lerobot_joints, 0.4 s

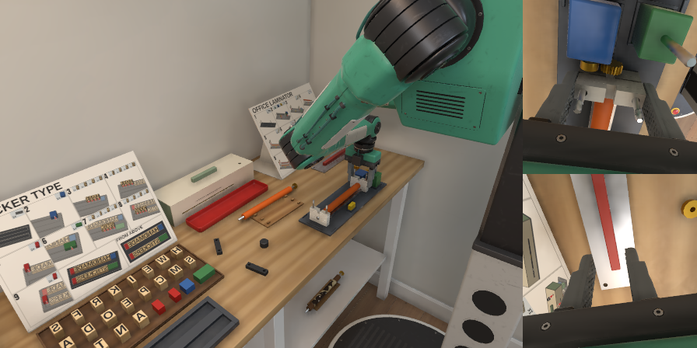R joints 20 34 -26 88 38 -92 111, 556 -349 93, 0 0 -100, -100 0 0, 31. L joints 43 -11 -95 73 44 -83 0, 352 -209 50, 0 1 -100, -100 0 0, 64. Torso joints 852. Base. Camera -131 801 694, 60 -63 -49, -74 -67 -5
{"right_j1.pos": 19.8, "right_j2.pos": 34.0, "right_j3.pos": -26.3, "right_j4.pos": 88.4, "right_j5.pos": 38.4, "right_j6.pos": -92.5, "right_j7.pos": 110.8, "right_grip.pos": 28, "left_j1.pos": 42.7, "left_j2.pos": -10.8, "left_j3.pos": -95.5, "left_j4.pos": 73.4, "left_j5.pos": 43.6, "left_j6.pos": -82.5, "left_j7.pos": -0.2, "left_grip.pos": 58, "t1.pos": 851.9, "forward.pos": 0.0, "left.pos": 0.0, "turn_left.pos": 0.0}

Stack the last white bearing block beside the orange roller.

{"right_j1.pos": 19.8, "right_j2.pos": 34.0, "right_j3.pos": -26.4, "right_j4.pos": 88.4, "right_j5.pos": 38.4, "right_j6.pos": -92.5, "right_j7.pos": 110.8, "right_grip.pos": 28, "left_j1.pos": 42.7, "left_j2.pos": -10.8, "left_j3.pos": -95.4, "left_j4.pos": 73.3, "left_j5.pos": 43.7, "left_j6.pos": -82.6, "left_j7.pos": -0.3, "left_grip.pos": 68, "t1.pos": 851.9, "forward.pos": 0.0, "left.pos": 0.0, "turn_left.pos": 0.0}
